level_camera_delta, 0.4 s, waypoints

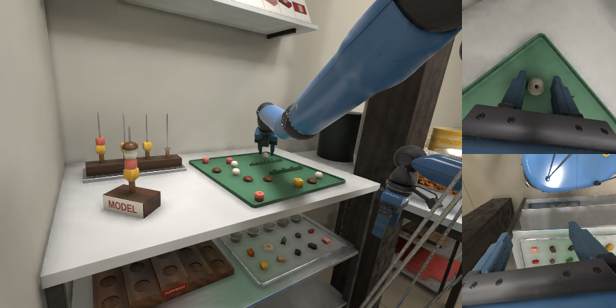R 497 372 637, -4 100 6, -78 0 -62, 94. L 176 252 1023, 16 82 55, 96 0 -27, 42. Camera 1129, 2 26 97, 100 -6 0

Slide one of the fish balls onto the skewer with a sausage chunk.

R500500500 L499512500500500500500
